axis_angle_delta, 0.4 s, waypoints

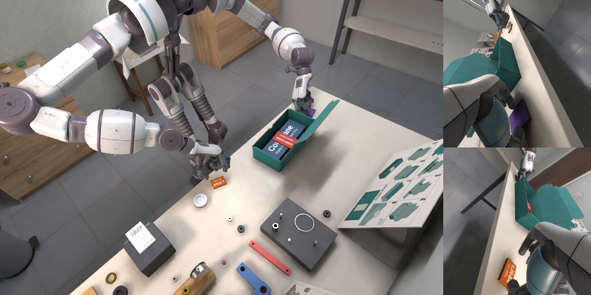R 491 -337 46, 37 -19 -91, 47 88 1, 37, tips 23 19 142, 23 98 144, 9 54 93. L 596 212 9, 53 5 -85, -15 99 -3, 25, tips 24 -26 134, 25 -89 136, 9 -56 79. Base. Camera 946 -709 907, -47 44 -77, 76 64 -10

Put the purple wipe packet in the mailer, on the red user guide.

right position: 0.4 -0.6 -0.8; rotation: -0.53 -0.74 -0.43 0.1; thumb: 0.0 0.0 0.0; middle: 0.0 0.0 0.0
left position: 0.5 -0.2 3.7; rotation: 0.40 -0.91 0.05 0.1; gripper: 1.0; thumb: 0.1 -0.6 -0.2; index: 0.1 0.7 -0.2; middle: 0.0 0.0 0.0
base: 0.0 0.0 0.0
